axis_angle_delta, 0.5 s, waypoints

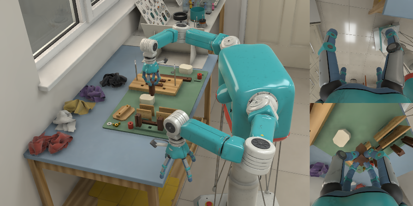R 458 -265 192, 0 0 -100, 37 93 0, 16, tips 0 -16 122, 16 0 122, 0 13 121, -13 0 121. L 384 397 219, 0 0 -100, 51 -86 0, 126, tips 0 73 123, 73 0 123, 0 -73 123, -73 0 123. Base. Camera 460 1419 1224, -1 -82 -57, -100 5 -6

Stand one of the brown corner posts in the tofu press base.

right position: -1.6 -8.8 0.1; rotation: -0.14 0.17 -0.98 0.7; gripper: 0.1; thumb: 0.1 1.4 -0.8; index: -2.0 -0.6 -1.2; middle: 0.6 -0.6 -0.3; ring: 0.6 -0.6 -0.3
left position: 0.0 0.0 0.0; rotation: 0.23 -0.61 -0.76 0.2
base: 0.1 0.0 0.0
